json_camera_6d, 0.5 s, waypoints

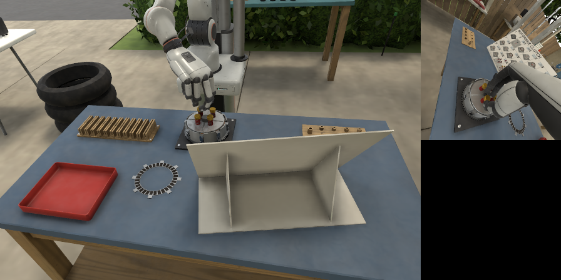R -37 -127 975, 5 82 57, 73 36 -58, 20, tips 21 46 176, 33 87 178, 9 87 178, -14 57 94, -30 56 84. Base. Camera 636, -7 -77 -64
{"arm": {"position": [-0.037, -0.127, 0.975], "rotation": [0.685, -0.448, 0.574, 0.727, 0.363, -0.583], "gripper": 0.020, "thumb": [0.021, 0.046, 0.176], "index": [0.033, 0.087, 0.178], "middle": [0.009, 0.087, 0.178], "ring": [-0.014, 0.057, 0.094], "little": [-0.030, 0.056, 0.084]}, "base": [0.000, 0.000, 0.000]}

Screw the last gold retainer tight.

{"arm": {"position": [-0.038, -0.116, 0.981], "rotation": [-0.196, -0.568, 0.799, 0.972, -0.220, 0.083], "gripper": 0.020, "thumb": [0.021, 0.045, 0.176], "index": [0.033, 0.087, 0.178], "middle": [0.009, 0.087, 0.178], "ring": [-0.014, 0.058, 0.093], "little": [-0.030, 0.056, 0.084]}, "base": [0.000, 0.000, 0.000]}
